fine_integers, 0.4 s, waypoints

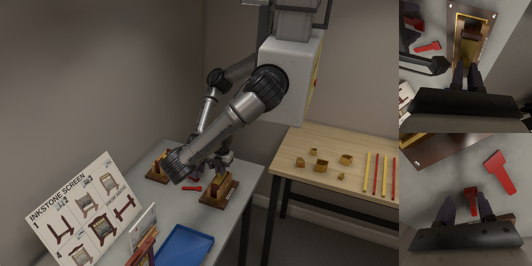R 359 13 39, 0 0 -100, 24 97 0, 46. L 225 67 131, 0 0 -100, -100 6 0, 13. Base. Camera -161 1259 1114, 32 -78 -53, -93 -38 0
35897,1274,3904,-3773,-31151,-51,4583,22478,6739,13140,-21548,22804,18,1291,0,0,0

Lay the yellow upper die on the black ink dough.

35872,1293,3907,-3774,-31150,-51,4583,22385,6729,10136,-21484,22947,-85,0,-5,8,0
